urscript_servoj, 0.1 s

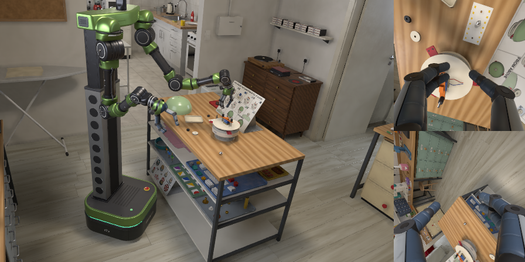R joints 27 -10 141 26 -55 154, 504 -361 325, 62 -12 -78, -78 -1 -62, 72, tips 0 -45 145, 12 44 147, -12 44 147. L joints 10 32 80 -23 -86 -139, 661 357 199, -7 -9 -99, 58 81 -11, 35, tips 0 27 145, 12 -26 147, -12 -26 146. Torso joints 717. Base. Camera 1010 -1755 1093, -22 86 -47, 95 29 9
servoj([0.4655, -0.1822, 2.4536, 0.4565, -0.9601, 2.6929]) # right
rq_move(109) # right
set_thumb([0.000, -0.045, 0.145]) # right
set_index([0.012, 0.044, 0.147]) # right
set_middle([-0.012, 0.044, 0.147]) # right
servoj([0.1746, 0.5516, 1.3946, -0.4035, -1.5075, -2.4304]) # left
rq_move(183) # left
set_thumb([0.000, 0.027, 0.145]) # left
set_index([0.012, -0.026, 0.147]) # left
set_middle([-0.012, -0.026, 0.146]) # left
set_torso([0.717])
set_base([0.000, 0.000, 0.0000])

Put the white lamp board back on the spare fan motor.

servoj([0.4642, -0.1819, 2.4530, 0.4544, -0.9595, 2.6938]) # right
rq_move(108) # right
set_middle([-0.012, 0.045, 0.147]) # right
servoj([0.3064, 0.4496, 1.4152, -0.2804, -1.3657, -2.6262]) # left
set_thumb([0.000, 0.026, 0.146]) # left
set_middle([-0.012, -0.026, 0.147]) # left
set_base([0.000, 0.000, -0.0003])
